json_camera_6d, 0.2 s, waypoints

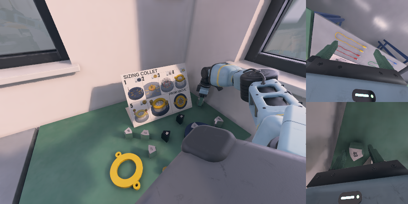R 328 -6 825, 0 79 62, -41 56 -72, 64. L -630 355 -75, 0 79 62, -71 44 -56, 110. Base. Head -45 38. Camera 540, 0 -79 -62
{"right": {"position": [0.328, -0.006, 0.825], "rotation": [0.911, 0.254, -0.324, -0.412, 0.561, -0.718], "gripper": 0.064}, "left": {"position": [-0.630, 0.355, -0.075], "rotation": [0.708, 0.435, -0.557, -0.706, 0.435, -0.558], "gripper": 0.110}, "base": [0.000, 0.000, 0.000], "head": [-0.785, 0.663]}

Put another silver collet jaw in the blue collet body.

{"right": {"position": [0.328, -0.007, 0.825], "rotation": [0.911, 0.254, -0.324, -0.412, 0.561, -0.718], "gripper": 0.024}, "left": {"position": [-0.630, 0.355, -0.075], "rotation": [0.708, 0.435, -0.557, -0.707, 0.435, -0.558], "gripper": 0.110}, "base": [0.000, 0.000, 0.000], "head": [-0.780, 0.662]}
